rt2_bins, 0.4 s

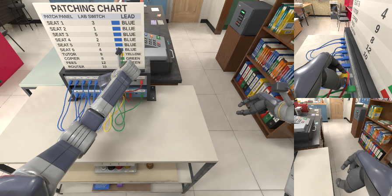R 458 -368 1061, 28 45 -85, 85 -53 0, 15, tips 15 26 124, 15 68 126, 6 43 74, -10 40 66, -21 39 60. L 681 201 1000, 60 10 -79, 21 -98 4, 1, tips 12 -36 125, 16 -59 126, 7 -46 62, -10 -44 56, -22 -42 51. Base. Head 0 47. Camera 113 -1 1493, 68 0 -73, 0 -100 0

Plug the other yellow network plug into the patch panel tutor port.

0 128 128 128 128 128 128 214 128 128 128 128 128 128 128 128 128 128 128 128 128 128 128 128 129 127 128 128 128 255 128 128 128 128 128 128 128 128 128 128 128 128 128 128 128 128 128 128 128 128
